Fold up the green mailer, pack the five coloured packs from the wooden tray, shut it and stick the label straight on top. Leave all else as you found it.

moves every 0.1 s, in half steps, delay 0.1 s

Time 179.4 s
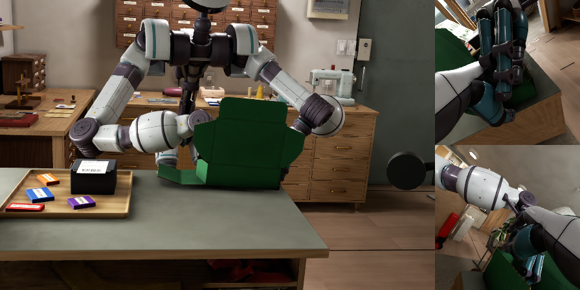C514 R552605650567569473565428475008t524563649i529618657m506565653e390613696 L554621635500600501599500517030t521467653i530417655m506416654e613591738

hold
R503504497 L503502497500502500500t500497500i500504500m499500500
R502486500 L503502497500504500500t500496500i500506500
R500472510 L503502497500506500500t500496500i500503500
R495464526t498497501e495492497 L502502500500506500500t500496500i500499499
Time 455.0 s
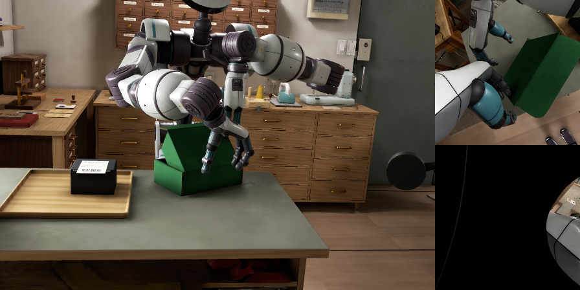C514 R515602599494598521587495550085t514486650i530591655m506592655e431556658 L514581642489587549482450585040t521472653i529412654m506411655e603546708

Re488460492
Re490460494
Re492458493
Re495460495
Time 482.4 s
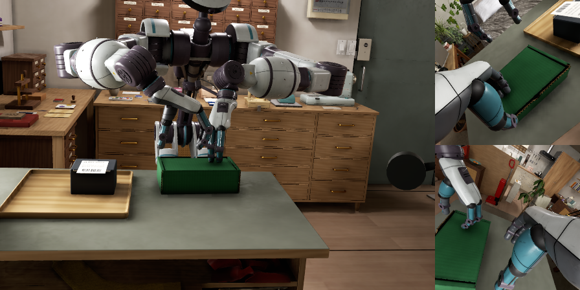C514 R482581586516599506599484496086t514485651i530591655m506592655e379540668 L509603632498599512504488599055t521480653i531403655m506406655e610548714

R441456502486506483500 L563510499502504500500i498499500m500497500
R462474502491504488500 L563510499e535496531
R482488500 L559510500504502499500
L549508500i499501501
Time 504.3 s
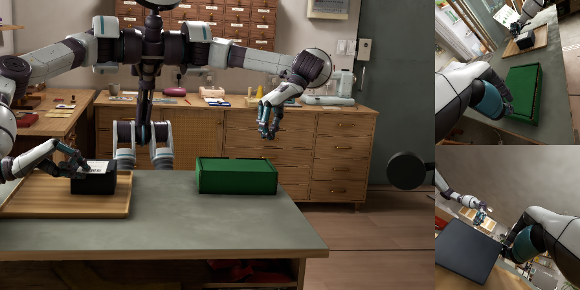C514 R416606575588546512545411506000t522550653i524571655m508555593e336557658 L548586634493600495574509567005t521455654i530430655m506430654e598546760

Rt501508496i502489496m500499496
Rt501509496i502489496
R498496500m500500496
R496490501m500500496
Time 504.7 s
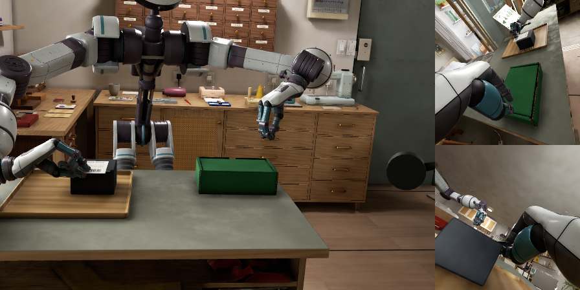C514 R416606575588546512545411506000t522551652i525568654m508554589e336556658 L548586634493600495574509567005t521455654i530430655m506430654e598546760

R496478501m500500496e490478500
R498470498m500500496
R498460498m500500496
R500454500t501507498m500500496
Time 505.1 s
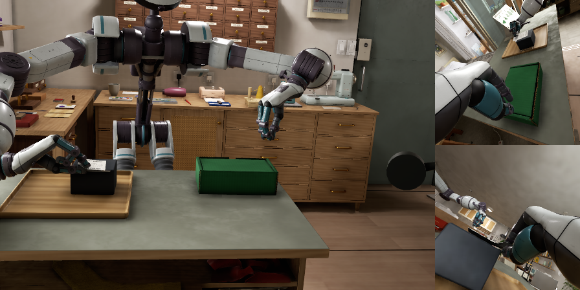C514 R415601575588546512545411506000t522552652i525568654m509554584e333552658 L548586634493600495574509567005t521455654i530430655m506430654e598546760

R498446500m500500496
R498442502m500501497
R498438502
R498434502e479456507
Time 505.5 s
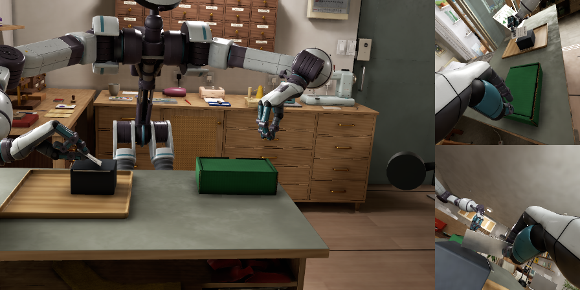C514 R415590575588546512545411506000t522552652i525567654m509555580e328546660 L548586634493600495574509567005t521455654i530430655m506430654e598546760

R500440500e485460505
R500452498
R500474498
hold
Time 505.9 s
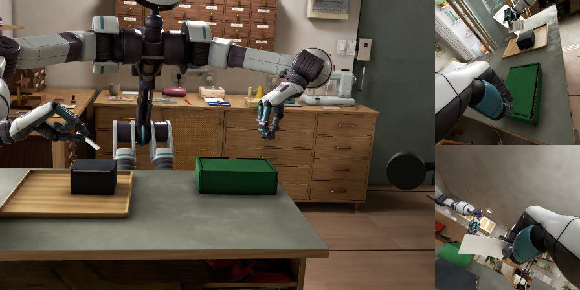C514 R415579575588546512545411506000t522552652i525567654m509555579e326539660 L548586634493600495574509567005t521455654i530430655m506430654e598546760

hold
hold
hold
Lt500501500i500497501m500501500
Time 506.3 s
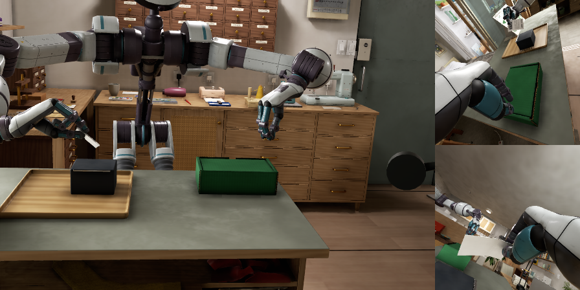C514 R415579575588546512545411506000t522552652i525567654m509555579e326539660 L548586634493600495574509567005t521455654i530430655m506430654e598546760

Lt500514502i499483503m500509492
Lt500534503i496462503m501519471
Lt501546500i493450498m502517451
Lt500545496i493458494m502506451
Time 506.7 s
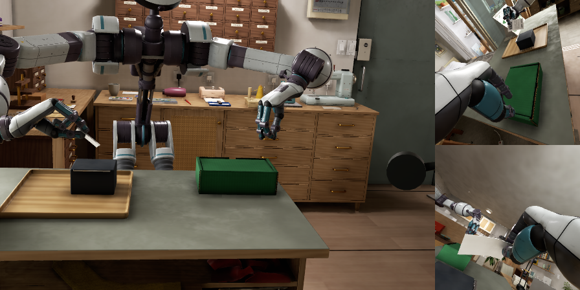C514 R415579575588546512545411506000t522552652i525567654m509555579e326540660 L548586634493600495574509567031t521476657i528403659m507445635e598546760

Lt500530495m501499471
Li498491497
Lm500499496
hold
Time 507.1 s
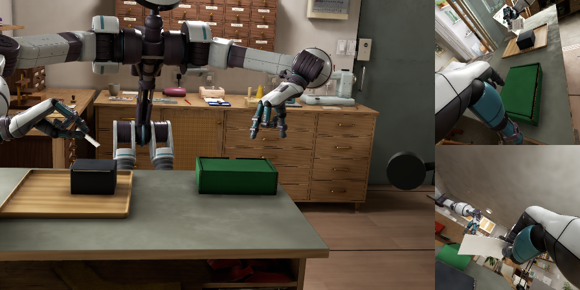C514 R415579575588546512545411506000t522552652i525567654m509555579e326540660 L548586634493600495574509567085t521514652i522370652m508447595e598546760

hold
R520498508502502502500 L500500498500496502500t500492501i499510502
R543498517504504501500 L499502496503490503500t500489501i499514502
R569498528507504503500 L499504494503482505500t500487501i500515502
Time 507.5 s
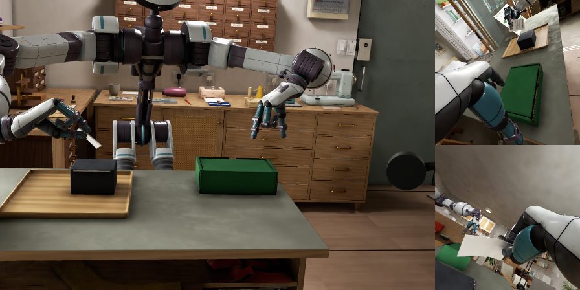C514 R419579577588546512546411504000t522552652i525567654m509555579e325539661 L548586634492600495572509569074t521507653i521379654m508446593e598546760

R585500533507504505500 L498504492506476507500t500489500i500512500
R598496538507506505500e498480500 L496506491506472509500t500489500i500511500
R605494541507508505500e502478498 L496508489506468511500t500489500i500511500
R610494544510508506500 L496508489506466511500t500488500i500511500
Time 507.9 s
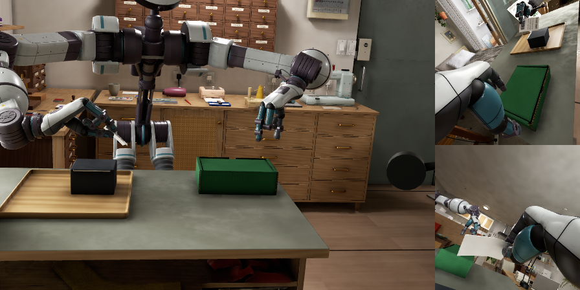C514 R439578584587548511548413498000t522552652i525567654m509555579e324536661 L547587632487599498557509582053t521493653i521394655m508446593e598546761

R610498546510506506500 L497508488506466511500t500488500i500511500
R610496544510506506500 L495506487506466511500t500489500i500505500
R607498540509508504500e524494487 L495508487506466511500t500491500i500505500e501492504
R607498542509508504500e530494485 L495508487506466509500t500498500i500504500
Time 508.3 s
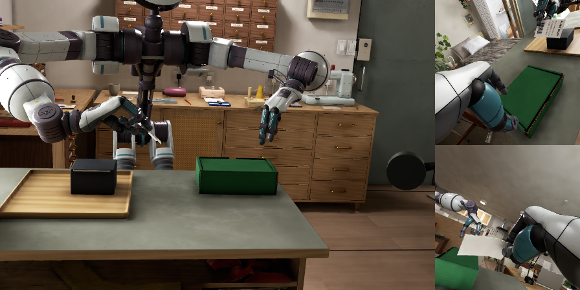C514 R461578593585551511552415489000t522552652i525567654m509555579e328534659 L545589629479598499534508594035t521480653i521403655m508446593e599546762

R606502545510508506500e532500485 L497508488506466509500t500498500
R608500546510506506500e535506484 L496510491508466510500t500499500i500504500
R608498544507506505500e543510481 L496508491508466510500t500490499i501510499m500500497
R606500538505506503500e549514479 L496506489506466509500t500499500i500501500m500499500
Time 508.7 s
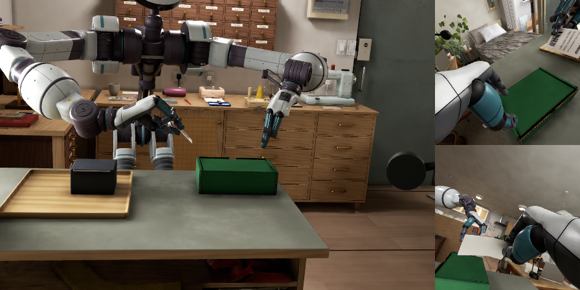C514 R483578601584553511554418482000t522552652i525567654m509555579e336535655 L544590627472596499510504599029t521477653i522409655m508446592e599544762

R598506530505506503500 L496508491506468509500i500498500
R588510520504504501500 L498504492506474507500
R581518515502502502500 L498504492503480505500
R576524510 L499504494503486503500
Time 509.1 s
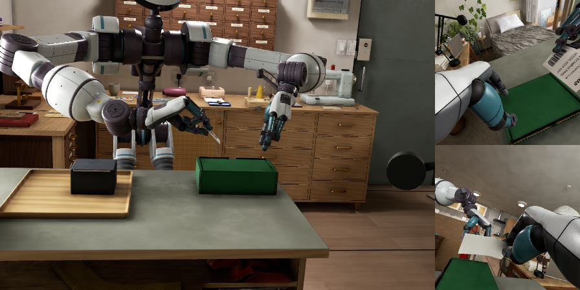C514 R502580606583555511556420478000t522552652i525567654m509555579e347539651 L544591625467594497491500600030t521477653i522407655m508445593e599545761

R571522507500502500500 L498504498503490503500
R567524508 L500500500
R565522508e555528490
R555516511e544522495
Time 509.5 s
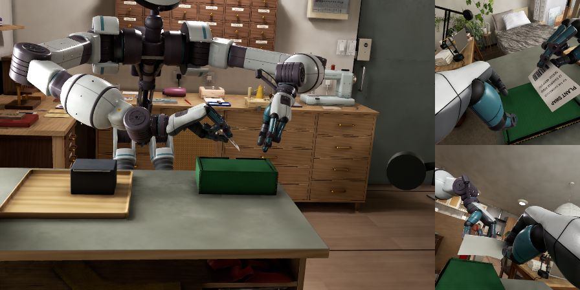C514 R516585608583555510556420478000t522552652i525567654m509555579e359545649 L543592625466594497486498599031t521477653i522407655m508445593e598545761

R542510507e534518497
R521506504e516512499
Re506506499
hold
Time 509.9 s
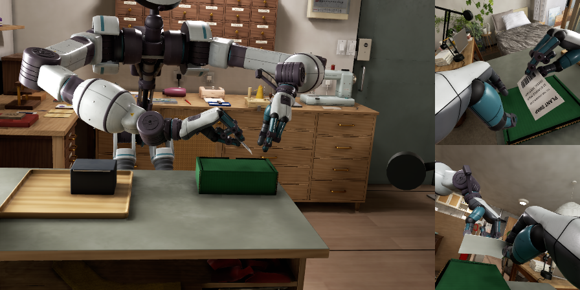C514 R522586609583555510556420478000t522552652i525567654m509555579e363547648 L543592625466594497486498599031t521477653i522407655m508445593e598545761

hold
hold
hold
R502514500502502500500
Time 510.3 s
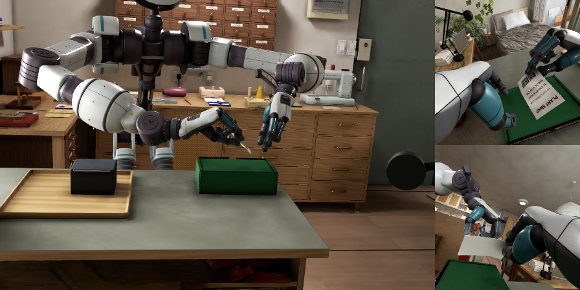C514 R522586609583555510555420478000t522552652i525567654m509555579e363547648 L543591625466594497486499599031t521477653i522407655m508445593e598545761

R502528498504504499500
R503538497504506499500
R503536497504506499500
R502530500503504497500
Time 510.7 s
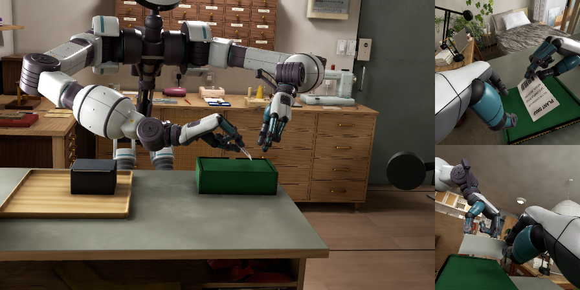C514 R522592608584554509554420474000t522552652i525567654m509555579e363554649 L543592625466594497486499599031t521477653i522407655m508445593e598545761

R500524500
R500518500
R500514500
R498512498
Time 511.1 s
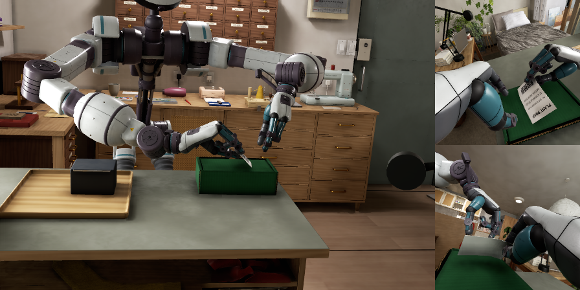C514 R522597608584553508553420473000t522552652i525567654m509555579e364557650 L543591625466594497486499599031t521477653i522407655m508445593e598545761

R494510499
R492510500
R490510500
R489512498t502507498m500501499
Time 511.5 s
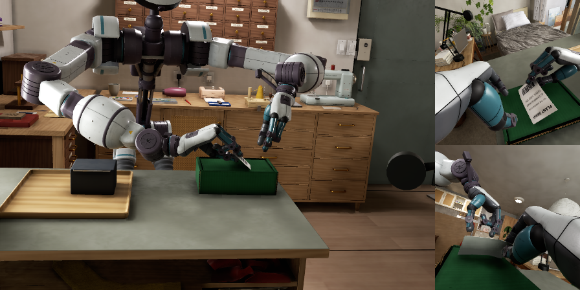C514 R521599608584553508553420473000t522552652i525567654m509555579e363558650 L543592625466594497486499599031t521477653i522407655m508445593e598545761

R491512498
R494512499
R496510499
hold
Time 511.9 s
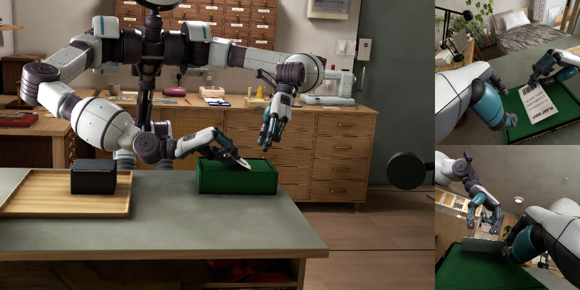C514 R519601608584553508553420473000t522552652i525567654m509556579e362559651 L543592625466594497486499599031t521477653i522407655m508445593e598545761

R498502498
hold
hold
L483508497498502498500
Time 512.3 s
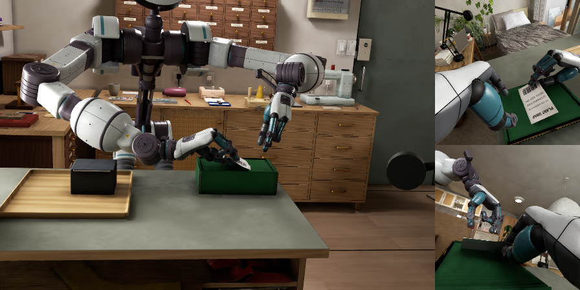C514 R519601608584553508553420473000t522552652i525567654m509556579e362560651 L543592625466594497486499599031t521477653i522407655m508445593e598545761

L465516497496504499500
L452524496496504499500
R500500500 L454526494496504501500
L460530494496504501500
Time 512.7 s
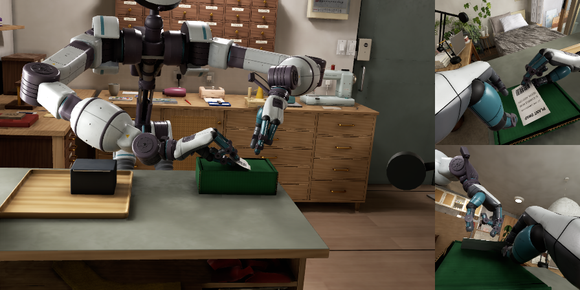C514 R519601608584553508553420473000t522552652i525567654m509556579e362559651 L535596624466594495489501599031t521477653i522407655m508445593e597547759

L469530497e496508489
Re502490498 L481528498
L487524499
L496520499
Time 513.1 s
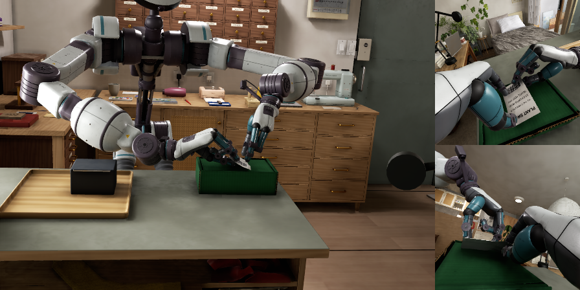C514 R519601608584553508553420473000t522552652i525567654m509556579e362558650 L530601623466594494490503599031t521477653i522407655m508445593e597549757

L498516500
L500508498
L500504500
hold
